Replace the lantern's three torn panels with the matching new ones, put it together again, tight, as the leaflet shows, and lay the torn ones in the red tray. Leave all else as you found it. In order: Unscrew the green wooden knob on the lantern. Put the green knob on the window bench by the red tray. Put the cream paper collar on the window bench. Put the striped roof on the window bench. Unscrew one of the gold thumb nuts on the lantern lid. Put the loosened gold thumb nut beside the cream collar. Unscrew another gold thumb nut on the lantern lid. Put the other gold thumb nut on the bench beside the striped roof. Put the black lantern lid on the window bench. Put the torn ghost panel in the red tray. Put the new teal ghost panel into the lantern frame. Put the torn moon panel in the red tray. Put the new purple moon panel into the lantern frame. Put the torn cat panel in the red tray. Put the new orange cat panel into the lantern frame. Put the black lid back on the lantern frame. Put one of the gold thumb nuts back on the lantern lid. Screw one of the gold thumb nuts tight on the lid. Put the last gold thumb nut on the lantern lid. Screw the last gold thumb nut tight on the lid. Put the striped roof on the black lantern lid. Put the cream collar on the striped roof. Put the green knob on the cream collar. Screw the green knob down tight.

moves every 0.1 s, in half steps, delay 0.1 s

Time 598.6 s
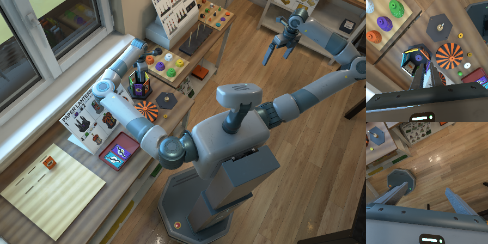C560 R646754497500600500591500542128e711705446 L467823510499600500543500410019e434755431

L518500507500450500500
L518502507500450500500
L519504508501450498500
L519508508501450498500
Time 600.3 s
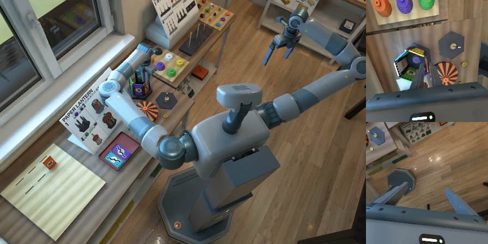C560 R646754497500600500591500542128e711705446 L473835513499600500584500446019e439760435

L498524499
hold
hold
hold
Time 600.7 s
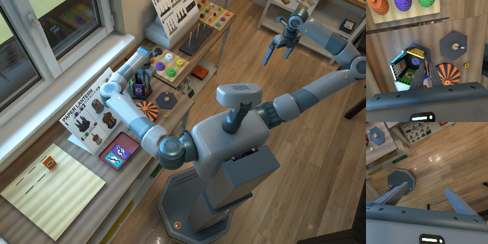C560 R646754497500600500591500542128e711705446 L473840513500600500584500446019e440763435

L500498497500500500481
hold
hold
hold
hold
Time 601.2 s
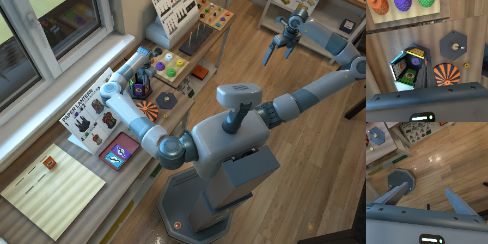C560 R646754497500600500591500542128e711705446 L473840513499600500584500446003e440763435

hold
L498472499
L500444500
L500418500
L500406500
L498398499
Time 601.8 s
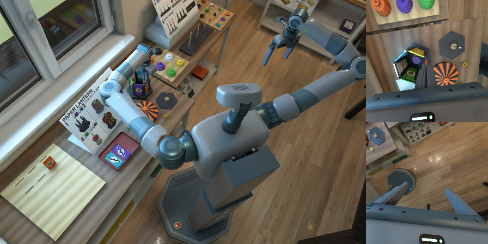C560 R646754497500600500591500542128e711705446 L473833513500600500584500446003e440760435

L498396499
L497396497
L497398495
L495400485
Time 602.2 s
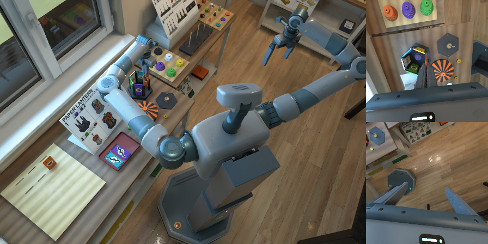C560 R646754497500600500591500542128e711705446 L473817514499600500584500446003e439751435

L493408471498500499500
L491432437497500497500
L488458403497500495500
L483486375495502493500
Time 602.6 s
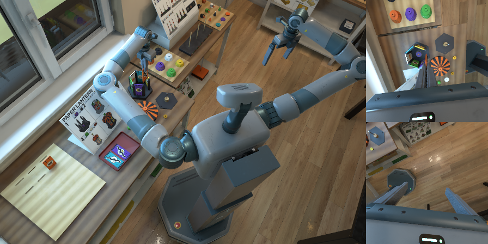C560 R646754497500600500591500542128e711705446 L472803510500600500584500446003e436744433

L482504361494502492500
L480520357494502492500
L480532357492502491500
L480542360492500491500
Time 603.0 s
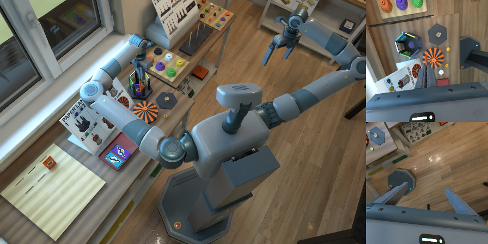C560 R646754497500600500591500542128e711705446 L470802490503600498584496445003e424745418

L482550364492500491500
L482554364494502492500e449532391
L482556364494502492500e456530391
L482558364494502492500e460524387
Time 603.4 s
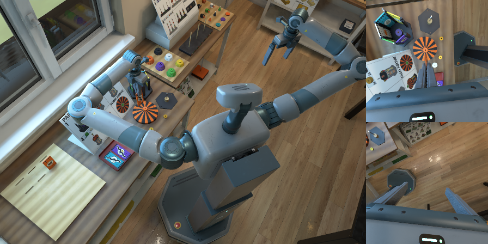C560 R646754497500600500591500542128e711705446 L466809468507600495583491445003e414750401

L484558365494502492500
L482560364494502492500
L482560364494500492500
L481560365494500492500
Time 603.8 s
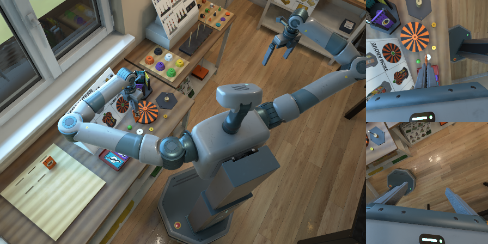C560 R646754497500600500591500542128e711705446 L463819447511599492582486444003e408754382

L480558370495502493500
L480558378495502493500
L482558392497502495500
L488556421497500495500
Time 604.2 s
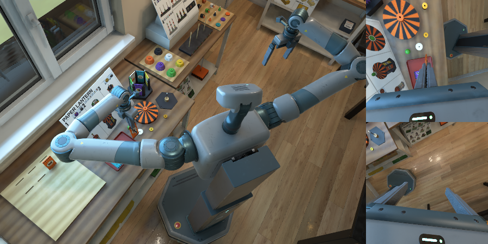C560 R646754497500600500591500542128e711705446 L460829426515598489581482444003e405757361

L492550454
L497534479
hold
hold
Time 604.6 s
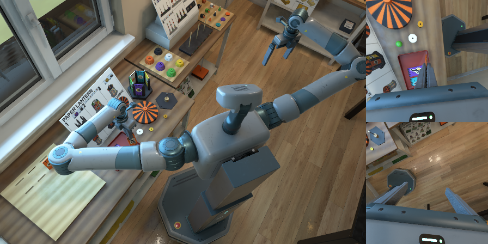C560 R646754497500600500591500542128e711704446 L458837416517598488581479445003e405759351

hold
hold
hold
hold
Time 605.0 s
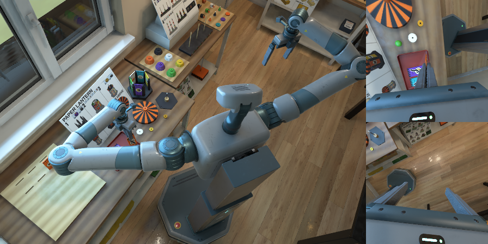C560 R646754497500600500591500542128e711704446 L458838416517598488581479445003e405759351

L501500498
L503500500
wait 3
L500518497
L500534494
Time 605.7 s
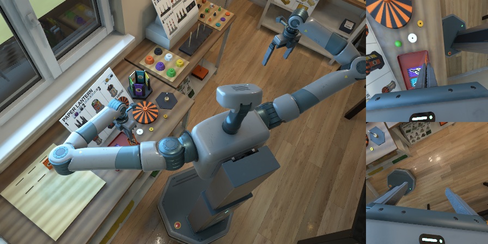C560 R646754497500600500591500542128e711704446 L458838416517598488581479445003e405760351

L500540494
L501534496500500500540
L503520497502500501540
L500510497502500501540
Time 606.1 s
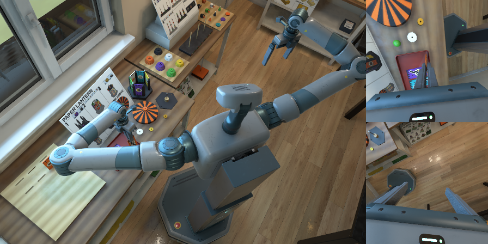C560 R646754497500600500591500542128e711704446 L458844416517598488581479445020e405762351

L500502497500500500527
L500500497500500500500
hold
L499502502
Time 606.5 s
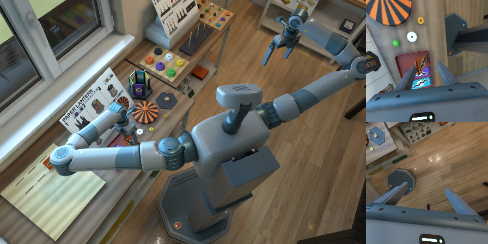C560 R646754497500600500591500542128e711704446 L458845416517598488581479445070e405762351

L484514510
L469530518e500502513
L458546525
L455552528
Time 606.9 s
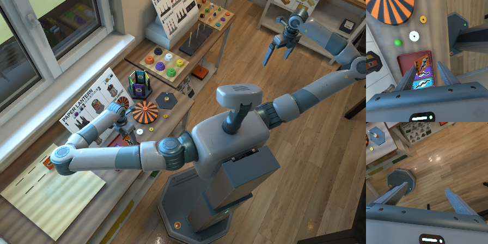C560 R646754497500600500591500542128e711704446 L456848418517598488581479445070e406763352

L458556525
L463554521
L470550519
L476546516
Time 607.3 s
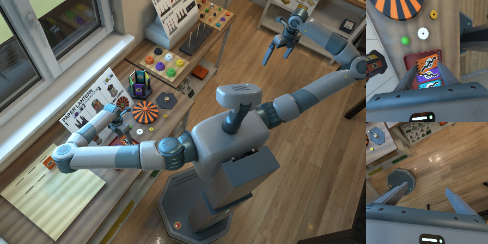C560 R646754497500600500591500542128e711704446 L449857422517598487581479445070e406765355

L481542513
L484538510
L489526507
L493514502
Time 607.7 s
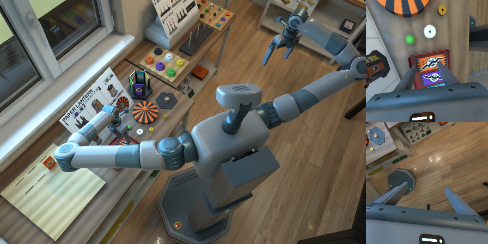C560 R646754497500600500591500542128e711704446 L446864424517598488581479445070e406768357

hold
hold
hold
L496466499500500500503
L488432495502500501492
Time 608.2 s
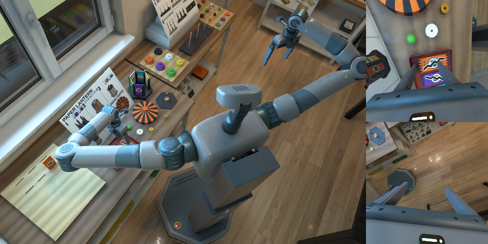C560 R646754497500600500591500542128e711704446 L445865424517598488581479445070e407769358

L465402483503500503500
L442390469502500504482
L420386458503500505500
L411386453503500505492
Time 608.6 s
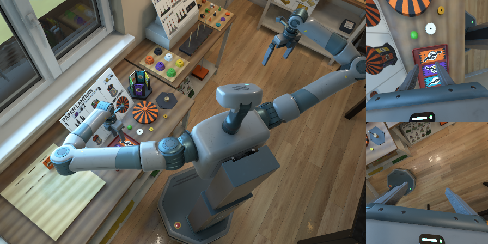C560 R646754497500600500591500542128e711704446 L439850422515598489581481444055e406763352

L407392452503500505500
L406396454503500505492
L397406451503500505500
L389420448502500507492
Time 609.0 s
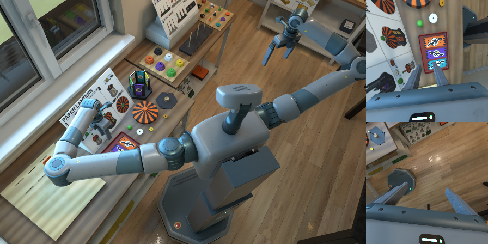C560 R646754497500600500591500542128e711704446 L424833415512599492582485444039e406754338

L376442442503500508500
L370464436503500508494
L364482434503500508500
L364496431505500507497
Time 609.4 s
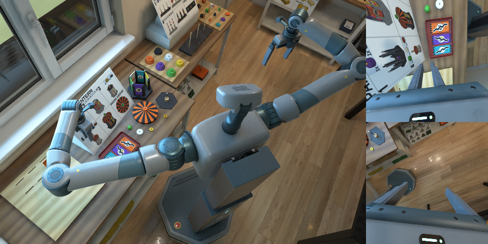C560 R646754497500600500591500542128e711704446 L404824406509599494582489444025e408750327

L364506434505500507500
L364512431503498508500
L367518434503500508500
L367524434505500510500
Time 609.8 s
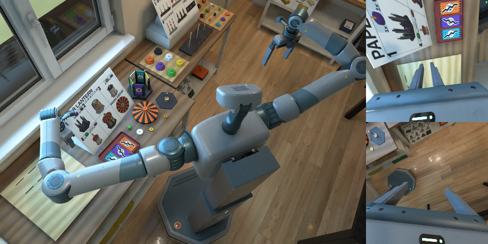C560 R646754497500600500591500542128e711704446 L382825396506600496582493444022e410748321

L373532436505500510500
L379538441
L400538451503500508500
L423536463
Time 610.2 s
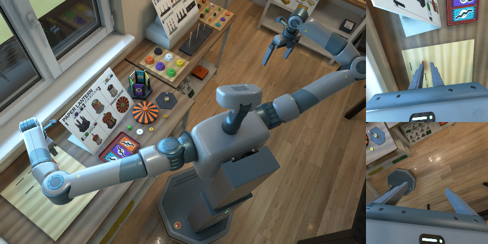C560 R646753497500600500591500542128e711704446 L361830386503600499583497444022e411748320

L451532474
L470528482
L487518491
L495510496
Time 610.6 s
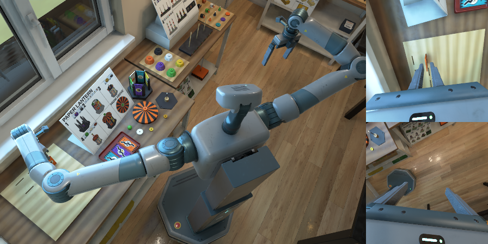C560 R645753497500600500591500542128e711704446 L353835382501600500583499444022e410750322

L501502498500500503500
L501500498
hold
hold
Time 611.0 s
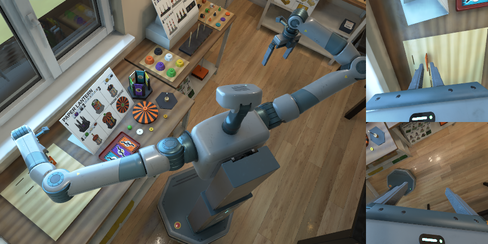C560 R645753497500600500591500542128e711704446 L352836382500600500583500444022e410750322

L501520498
L503542497
L503550497
L503542497
L503524497
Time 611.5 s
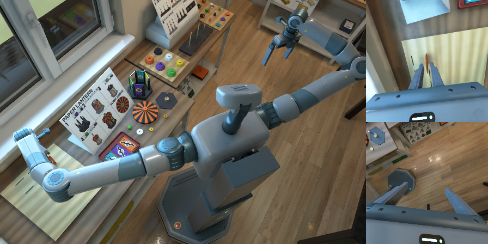C560 R645753497500600500591500542128e711704446 L352842382500600500583500444022e410751323

hold
hold
hold
L501498498500500500478
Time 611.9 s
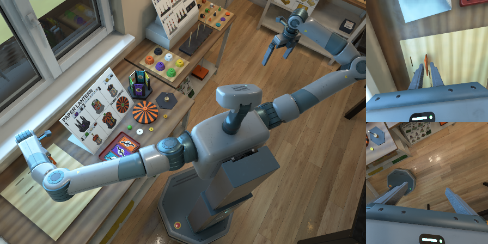C560 R645753497500600500591500542128e711704446 L353845381500600500583500444022e410752324

hold
hold
hold
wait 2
L502472501
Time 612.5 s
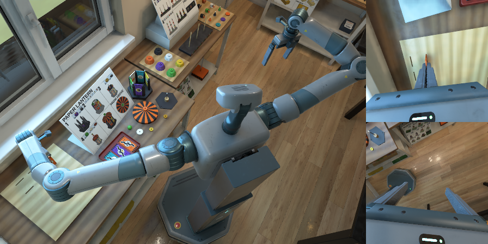C560 R645753497500600500591500542128e711704446 L353845381500600500583500444003e409752324

L503444503
L511414509
L521396518
L532384530
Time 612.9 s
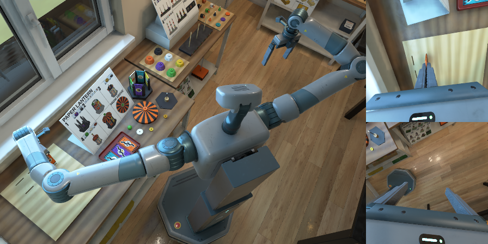C560 R645753497500600500591500542128e711704446 L353836382500600500583500444003e410750322

L540374542
L543372548
L547370550498498499500
L549370550
